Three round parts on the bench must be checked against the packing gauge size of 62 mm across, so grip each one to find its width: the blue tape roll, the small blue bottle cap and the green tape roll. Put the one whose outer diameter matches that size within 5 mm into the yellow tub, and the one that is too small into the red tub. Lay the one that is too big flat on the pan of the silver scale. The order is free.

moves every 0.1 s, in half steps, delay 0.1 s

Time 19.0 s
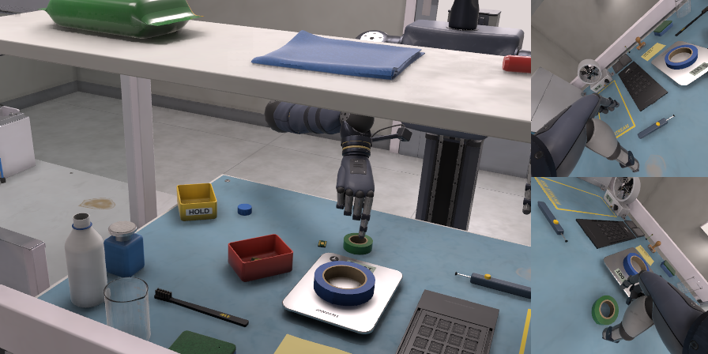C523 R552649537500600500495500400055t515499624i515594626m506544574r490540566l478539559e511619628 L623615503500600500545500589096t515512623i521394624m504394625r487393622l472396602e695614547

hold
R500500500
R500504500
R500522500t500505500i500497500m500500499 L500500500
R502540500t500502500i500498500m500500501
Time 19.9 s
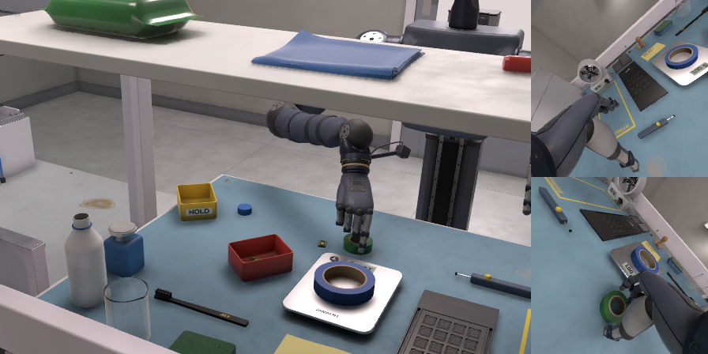C523 R552658537500600500495500400051t515502625i515592626m506544574r490540566l478539559e512623630 L623615503500600500545500589096t515512623i521394624m504394625r487393622l472396602e695614547

R498500500
Rt500504500i500497500
Rt500511500i500490500
Rt500511500
Rt500510500i500490500
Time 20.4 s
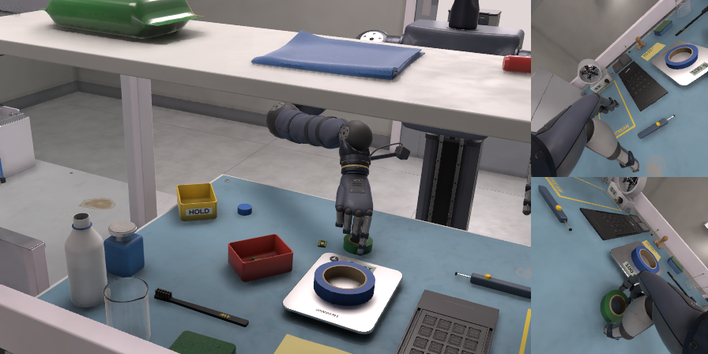C523 R552659537500600500495500400042t515508625i515586626m506544575r490540566l478539559e512624631 L623615503500600500545500589096t515512623i521394624m504394625r487393622l472396602e695614547

Rt500501500i500499500m500500499
Rt500505500i500495500m500500498r500500498l501500499
Rt500510499i501490499m500500497r500500497l501500497
Rt500511499i501489499m500500497
Rt501513499i501487499m500500497r500500497l501500497
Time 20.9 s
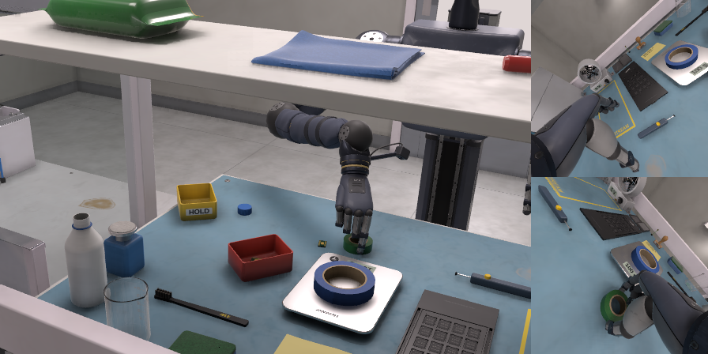C523 R552659537500600500495500400037t515511625i515583626m506544573r490540564l479539558e512624631 L623615503500600500545500589096t515512623i521394624m504394625r487393622l472396602e695614547

Rt501514499i501487499m500500497r500500497
Rm500500497l500500498
Rm500500497r500500497l500500498
Rm500500497l500500498
